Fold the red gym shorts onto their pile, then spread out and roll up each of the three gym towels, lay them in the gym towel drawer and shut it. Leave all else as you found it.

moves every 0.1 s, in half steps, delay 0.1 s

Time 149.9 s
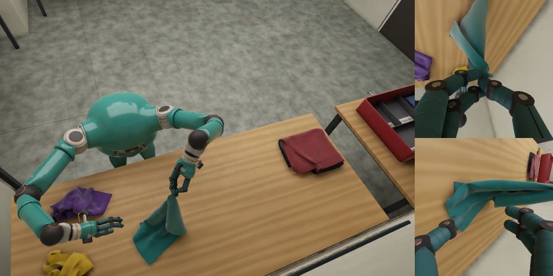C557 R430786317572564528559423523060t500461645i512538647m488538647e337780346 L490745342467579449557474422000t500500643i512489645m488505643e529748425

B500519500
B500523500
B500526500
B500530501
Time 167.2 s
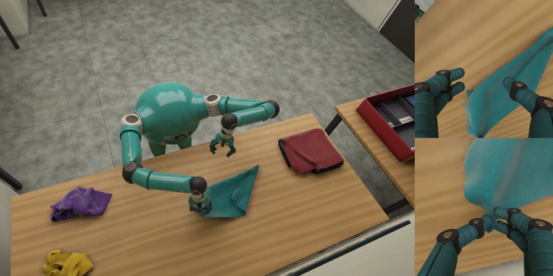C557 R516805342509599488599493512000t500504641i512521645m488522645e442768370 L542790414498600491595500468055t500537646i512464646m488464646e601756460

R499470467491516493500e498484505
R499474462491518493500
R499476468494514494500
R498486484496508495500m500480493
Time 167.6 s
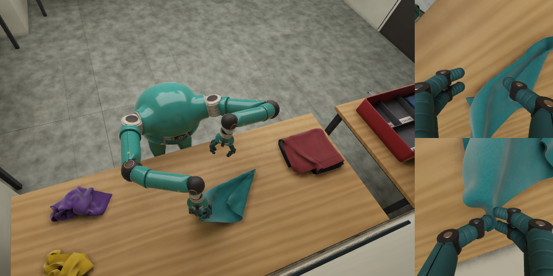C557 R516799335513597481599487501000t500505641i512520645m488522645e441765371 L542790414498600491595500468055t500537646i512464646m488464646e601756460

R499496496497502499500i500483494
hold
hold
hold
hold
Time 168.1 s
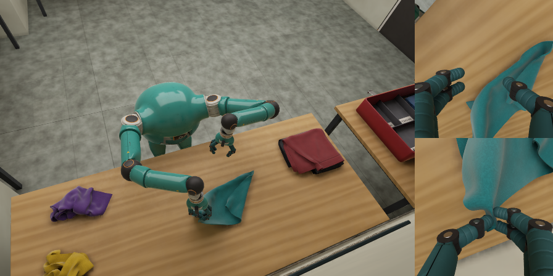C557 R515797334513597479599486500000t500505641i512520645m488522645e441764372 L542790414498600491595499468055t500537646i512464646m488464646e601756459

R503502501
hold
hold
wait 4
R511490500497512497500 L482510479496494501500
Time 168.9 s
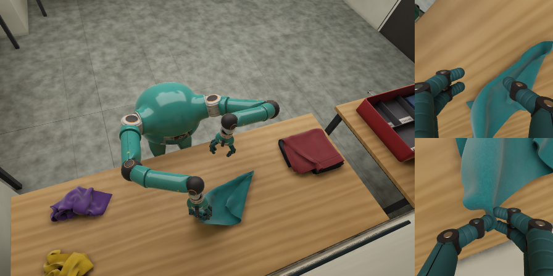C557 R516798334513597479599486500000t500505641i512520645m488522645e441764372 L542790414498600491595499468055t500537646i512464646m488464646e601756459

R522480501496524495500 L466518459492486503500
R528474501496528495500 L461522450491484503500
R527476499494528496500 L463522452489484504500
R528474501492528495500 L463522452489484504500e479498465
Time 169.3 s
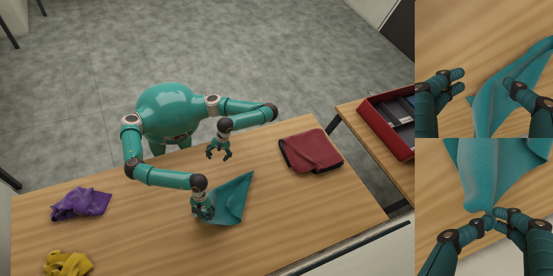C557 R519794334513596475598484486000t500505641i512520645m488521645e446762373 L536793407497599487597500475055t500537646i512464646m488464646e598756453

R528478501493528492500 L464522453488484502500e478496468
R525482497496526489500 L466528453490486502500e477500466
R521492494499522485500 L469532454492486501500
R521494493501520485500 L470534453492486501500
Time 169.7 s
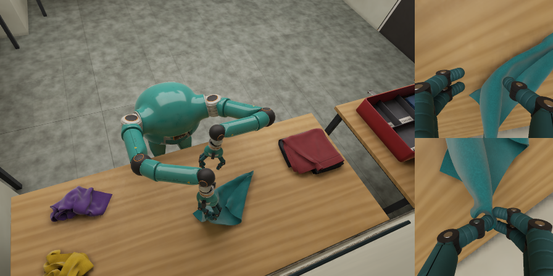C557 R525789333512594469592477467000t500505641i512520645m488521645e452759376 L528799397497598479599500487055t500537646i512464646m488464646e593756445

R519496493501520485500m500481493 L471534455492486501500
R519494493500520483500 L469534456492486501500
R519494493500520483500 L469534454492486501500
R521496493498520484500 L469536454492488501500
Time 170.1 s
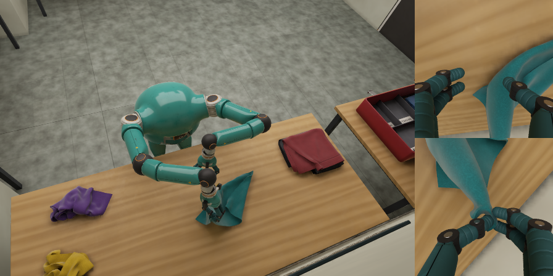C557 R530788332518592467582467454000t500505641i512520645m488520645e453760377 L522806386500596474600500498055t500537646i512464646m488464646e587758437

R519496495499520485500 L472532459494488500500
R512498498501512491500t500519487 L482520474496492499500
R504498499
hold
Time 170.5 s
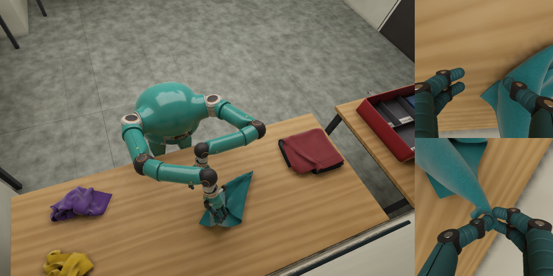C557 R533787331523590464572459443000t500506641i512520645m488520645e454760377 L516812378502595470600500506055t500537646i512464646m488464646e581761430

Ri500483494
hold
hold
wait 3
R501502497508504493500 L498502494500504500500t500497499i500502500m500502500
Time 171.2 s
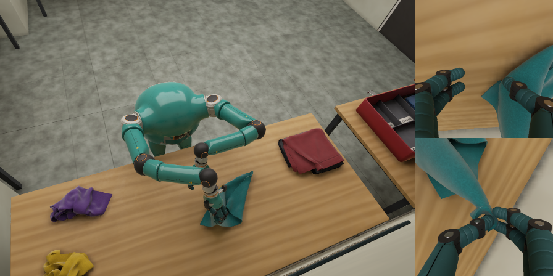C557 R533787331523590464572459443000t500506641i512520645m488520645e454760377 L516812378502595469600500506055t500537646i512464646m488464646e581761430

R502504495517508483500 L497502486499508498500t500489498i500508499m500508499
R504506492522510479500 L498504482497508499500t500496499i500503500m500503500
R504506494522510479500m500480493 L498504482497508499500t500488498i500510499m500510499
R505508496522510479500 L496504484499508498500t500504501i500498501m500498501
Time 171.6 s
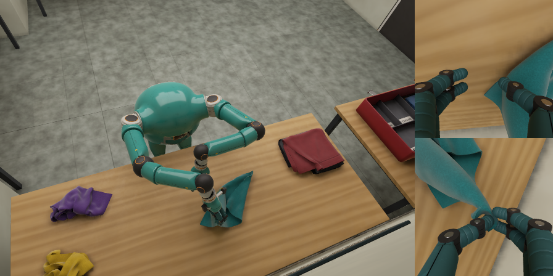C557 R534788330532591474563459434000t500506641i512520645m488520645e453762376 L516813375501595468600499501044t500530644i512469646m488469646e580762429

R505506496522510479500 L496504484499510498500
R502506495520510480500 L496504484497510499500
R504506494520510480500t500519486 L497502486497508499500m500498500
R504508494522510479500 L497502486499508498500
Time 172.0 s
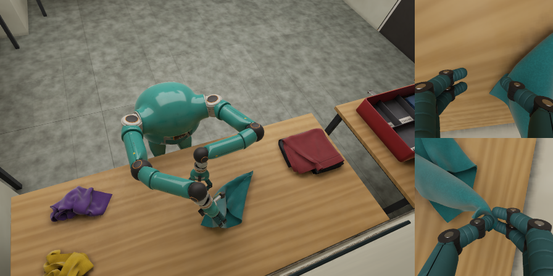C557 R535790329544588486552462424000t500506641i512519645m488520645e451766373 L515814372500594467600498494048t500533645i512468647m488467647e579763428

R504508494522510479500e484514491 L499502485500508500500e494498496
R502506495520510480500e481514490 L498502484500508500500
R503506497520510480500 L498502484497510499500e497502497
R505508496523510481500 L498502484497510499500
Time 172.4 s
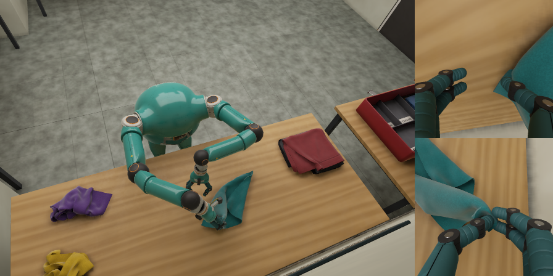C557 R536791328556582496540468414000t500506641i512519645m488520645e447770371 L514815368499595467599497488049t500534645i512467647m488467647e578764427

R505504496522508479500 L498500484497508499500
R505514496522508479500i500483494 L499508485499508498500
R504508494520510480500 L496502484499510498500
R503508497520510480500 L496502484499510498500
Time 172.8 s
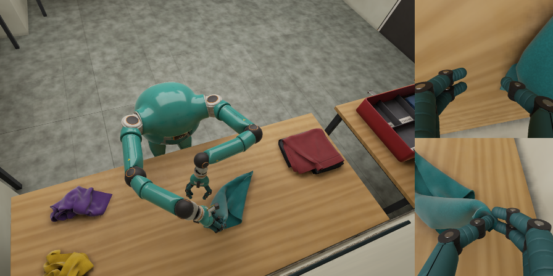C557 R538793328568573504530477407000t500506641i512519645m488520645e443775369 L514815365498594466598496481049t500534645i512467647m488467647e577764426

R503508497521510482500 L500504481497510499500
R508514497515506488500 L504508469502514499500
R514520497 L510512456509518501500
R516524498 L512516451511522502500
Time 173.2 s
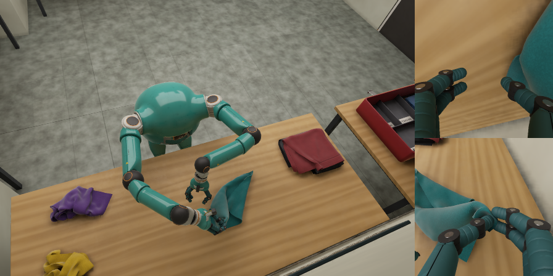C557 R540795327576564509523486404000t500506641i512519645m488520645e440782367 L514816359495594468596495472049t500534645i512467647m488467647e576766424

R514524497 L511516449509524501500
R514524497 L510516450509522501500
R511522496 L508512452509520501500
R508512497 L506508470504514501500
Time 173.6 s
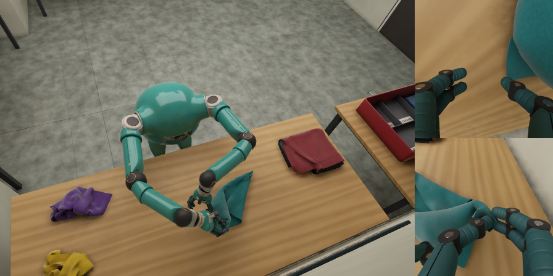C557 R543800327576564509523486404000t500506641i512519645m488520645e443784368 L516820348489597477590500456049t500534645i512467647m488467647e571772419

R502504499
hold
hold
hold
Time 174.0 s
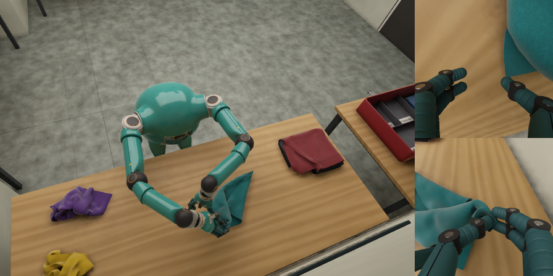C557 R543801327576564509523486404000t500506641i512519645m488520645e444785368 L517820346488597478588500452049t500534645i512467647m488467647e568773418

hold
L500500500
L500500500500498500500i500501500
L506506494504490501500t500496499i500504499m500503499
L513512489507482502500t500499500i500502500m500502500e490500495
L516518486507476502500t500494499i500504499m500505499e490500497
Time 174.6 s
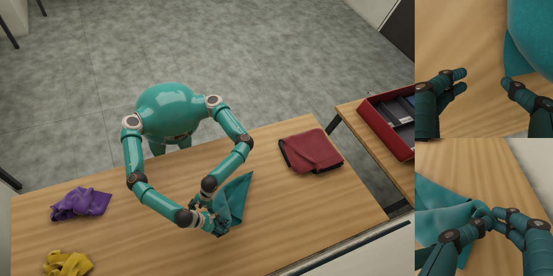C557 R543801327576564509523486404000t500506641i512519645m488520645e444785368 L518821345489597479589501455048t500533645i512468647m488468647e567773417

L518518485507476502500t500500501i500499500m500500501
L518518485507476502500i500499500
L518514485507476502500
L519516487504484501500t500501500
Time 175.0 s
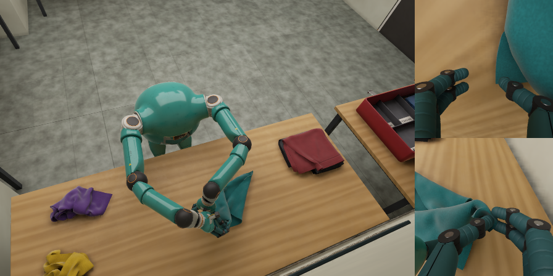C557 R543801326576564509523486404000t500506641i512519645m488520645e444785368 L521824342490598483596504472044t500531646i512470646m488469647e565774416

L520516491
L519516493
L521514493
L519510495
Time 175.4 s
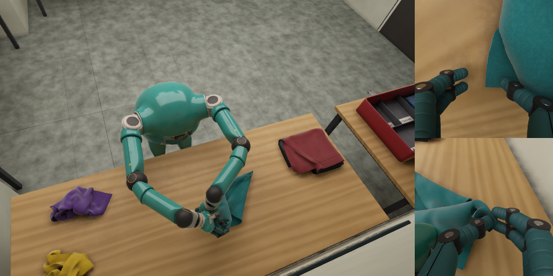C557 R543801326576564509523486404000t500506641i512519645m488520645e444785368 L525828340491598484598505479046t500532646i512469646m488469647e564777415

L518508498
hold
L504502499
hold
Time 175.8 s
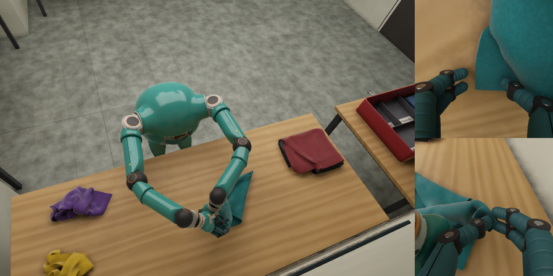C557 R543801326576564509523486404000t500506641i512519645m488520645e444785368 L529830339491598484598505479046t500532646i512469646m488469647e566778416

hold
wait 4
L500504500
L500506500
L499508498
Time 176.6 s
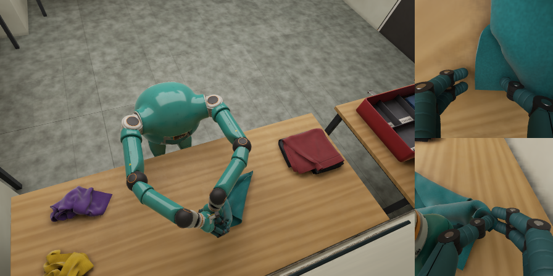C557 R543801326576564509523486404000t500506641i512519645m488520645e444785368 L529830339491598484598505479046t500532646i512469646m488469647e566778416

L497508499
L497508499
L500508500
hold
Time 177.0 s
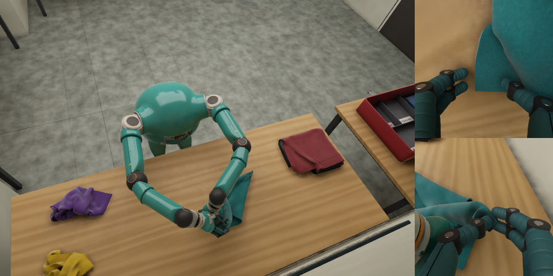C557 R543801327576564509523486404000t500506641i512519645m488520645e444785368 L529831339492598484598505479046t500532645i512469646m488469647e565779416

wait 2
Lt500496500i500505500m500506499
hold
Lt500496500
Lt500496500i500505500m500505500
Lt500496500i500505500m500504500
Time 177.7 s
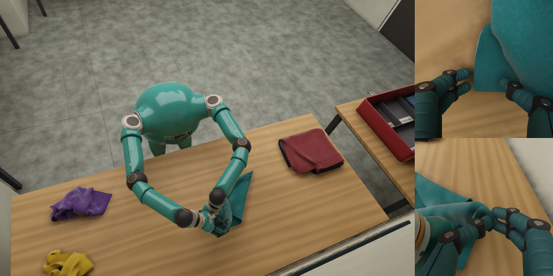C557 R543801327576564509523486404000t500506641i512519645m488520645e444785368 L529831339492598483598504479039t500530645i512473646m488474646e565779416

Lt500496500m500504500
L498506501t500496500i500505500m500504500
Lt500496500i500504500m500504500
Lt500496500i500504500m500504500
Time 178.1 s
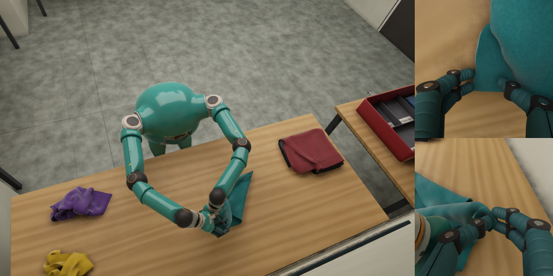C557 R543801327576564509523486404000t500506641i512519645m488520645e444785368 L529831339492598483598504479030t500526645i512479646m488479646e565779416

Lt500496500i500505500m500504500
Lt500496500m500504500
Lt500496500i500505500m500504500
Lt500496500i500505500m500504500
Lt500496500i500505500m500504500
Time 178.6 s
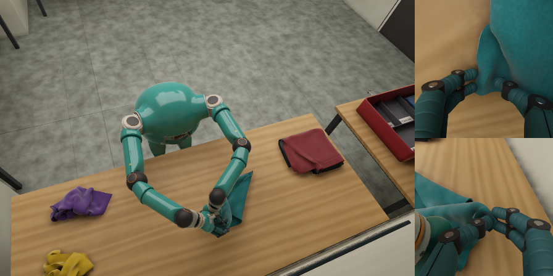C557 R543801327576564509523486404000t500506641i512519645m488520645e444785368 L529831339492598483598504479021t500522645i512484646m488484646e565779416

L500508500t500496500i500505500m500504500
Lt500496500i500505500m500504500
L498506501i500505500m500504500
Lt500496501i500505500m500504500
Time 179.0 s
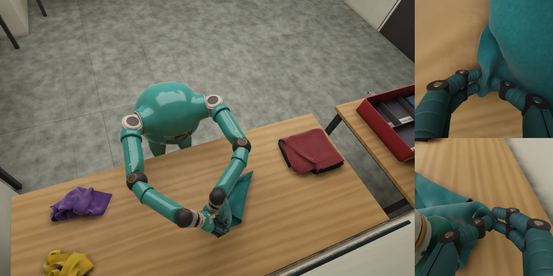C557 R543801327576564509523486404000t500506641i512519645m488520645e444785368 L529831339492598483598504479012t500518645i512489647m488488646e565779416

Li500505500m500504500
Lt500496500i500505500m500505500
Lt500495500i500505500m500505500
Lt500495500i500506500m500505500
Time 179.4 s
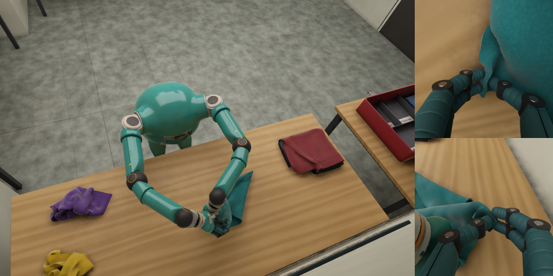C557 R543801327576564509523486404000t500506641i512519645m488520645e444785368 L529831339492598483598505479005t500515646i512494647m488492647e565779415

Lt500497500m500505500
Lt500498499i500503499m500504499
Lt500486494i500511494m500510495
Lt500475488i500519490m500518491
L502506499t500468482i500525486m500523487
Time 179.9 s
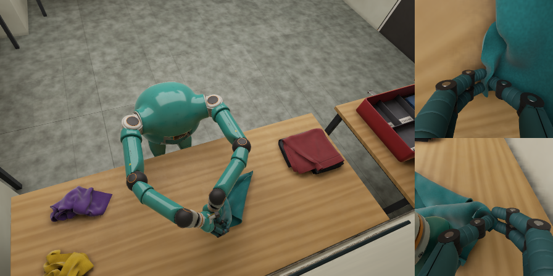C557 R543801327576564509523486404000t500506641i512519645m488520645e444785368 L529831339492598484598505478001t500514646i512496648m488496647e565779415

hold
hold
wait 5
R490490495 L502480516497506492500
R480480490 L501452532493510486500
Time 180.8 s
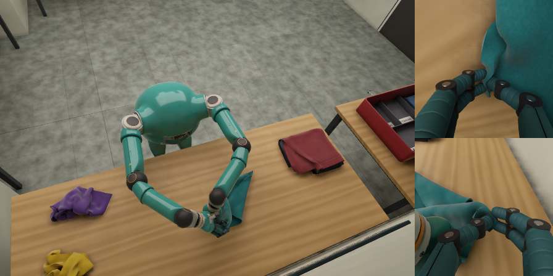C557 R543801326576564509523486404000t500506641i512519645m488520645e444785368 L529831339492598484597504478000t500512646i512497647m488498646e565779415

R475476490 L501436538488512483500t500473485i500523487m500519489
R473478491498500501500 L503436537489514483500t500478489i500518490m500515492
R470478494491500505500 L509442537491516488500t500484493i500513494m500510495
R466476500484500510500 L511448536492518495500t500485493e535464532
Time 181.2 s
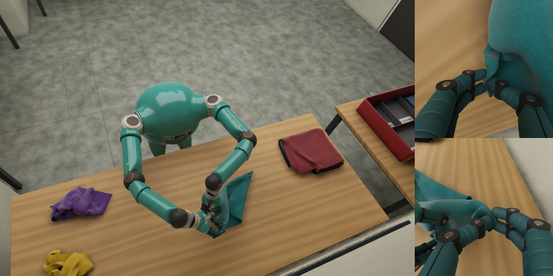C557 R537796324576565508523485404000t500506641i512519645m488520645e441783367 L529817347502597476594490469000t500512646i512497647m488497646e571770420

R465476502481498511500 L515448537492520495500i500513494m500510495
R467476503479498512500 L514446538494522494500
R467478503479498514500 L513450536494522496500
R467476501479498514500 L513450536492520496500
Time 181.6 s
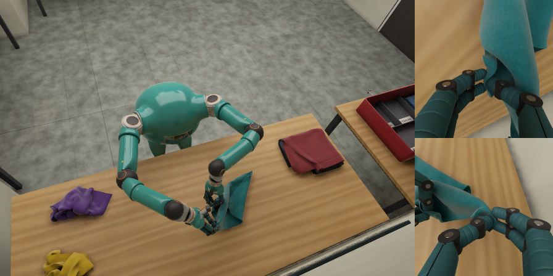C557 R530791325570572498526473407000t500506641i512519645m488520645e434778367 L532806355502595469588484455000t500513646i512496648m488497646e579764427

R467476501479498512500 L513450536492520495500
R468476505481500511500 L513450536494522494500
R471472513485504512500 L510452528492522490500
R475466520487508511500 L509452520493522486500
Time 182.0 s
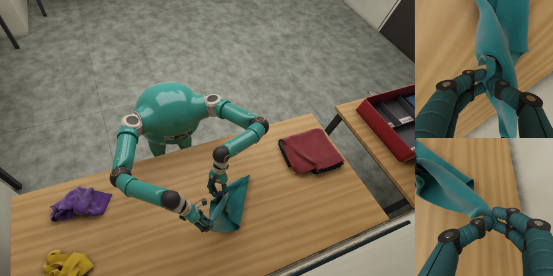C557 R522786325563577487529462412000t500506641i512519645m488520646e428774367 L535795362501593463579477443000t500513646i512497648m488497646e585760434

R477466525488510509500 L508454516492522484500
R477466525488510509500 L508456516492522484500e503474520
R475466526488510509500 L508456516492522484500
R477464525488510509500 L508456516491522482500
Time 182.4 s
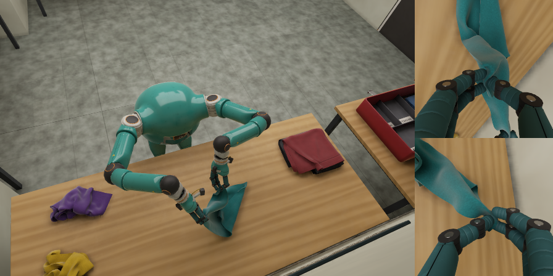C557 R517778330556579475525455414000t500506641i512519645m488520646e423768369 L537785366505590457565464433000t500513646i512497648m488497646e587755439

R477466525488510509500 L508454516491522482500
R477466525488508509500 L508454516492522484500
R477464525488508509500 L508456516492522484500
R478466527488510509500 L508456516492522484500
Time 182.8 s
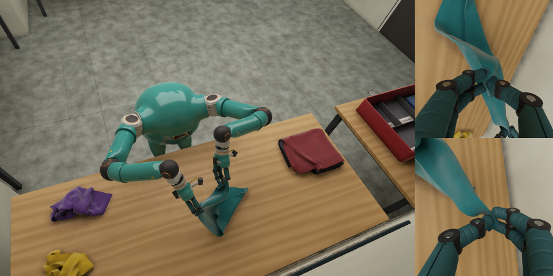C557 R512771335549579464522449417000t500506641i512519645m488520646e420762371 L539775369508586450548452426000t500513646i512497648m488497646e588751443

R480468526489510510500 L508456516492522484500
R479466525488510509500 L507454514491520482500
R482456526487508505500e491466516 L506446511489518481500e498478518
R480446528485506499500 L504440505488516479500e493474515
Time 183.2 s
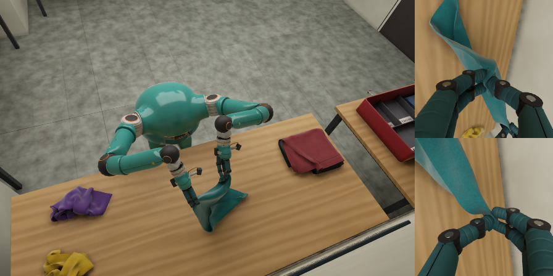C557 R507763341541578454520443421000t500506641i512519645m488520646e419756373 L541765372511581443529442424000t500513646i512497647m488497646e589748447

R481442530484506497500 L503438503488514479500e490476512
R482446528482506498500 L504440501488514479500e489478510
R482446528483506500500m500480492 L506438500488514479500
R483444530484506497500 L505438502487514477500
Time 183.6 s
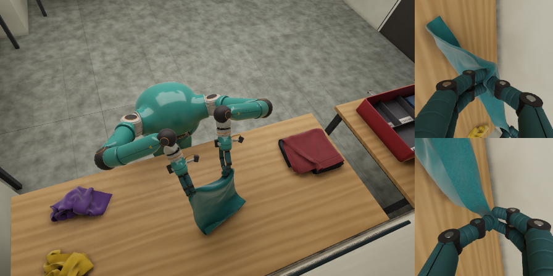C557 R503751346540571442515433428000t500506641i512519645m488520646e417750377 L542751373516573434510432427000t500513646i512497647m488498646e587743450

R482444528484506497500 L504440505487514477500
R484442527482506498500 L504438505486514479500
R490440520482504498500 L503436503486512479500
R495436515482502498500 L501434502486508479500e486488497
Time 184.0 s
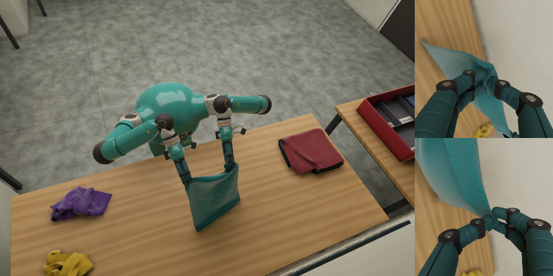C557 R499738352539562432511424436000t500506641i512519645m488520646e416744380 L543737373520564426491425434000t500513646i512497647m488498646e585739452

R496434512482502496500 L498434501487506481500
R496434512482504496500e504470522 L497436499487506481500
R496434512482504496500 L498432501486506479500
R496438512483502495500t500519487 L499438503487506481500
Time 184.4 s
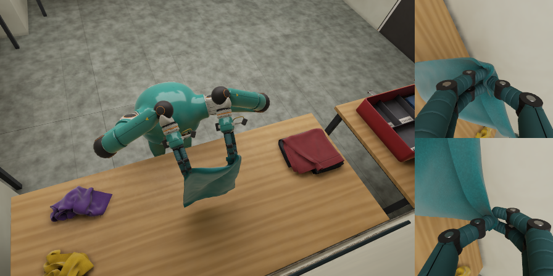C557 R498723355539552424508416447000t500506641i512519645m488519646e417738384 L543723373525553419477422442000t500513646i512497647m488498646e582736452

R496462508490502497500 L498462501
L500488500497500497500
R502500499498500501500
hold
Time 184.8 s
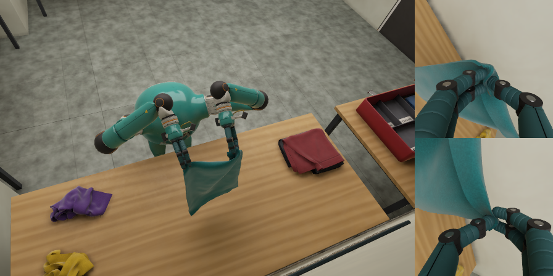C557 R498716356538546420506412452000t500507641i512520645m488520646e418734387 L543716374526547416471421446000t500513646i512497647m488498646e579733452

R500500500i500482493 L500500500
hold
hold
hold
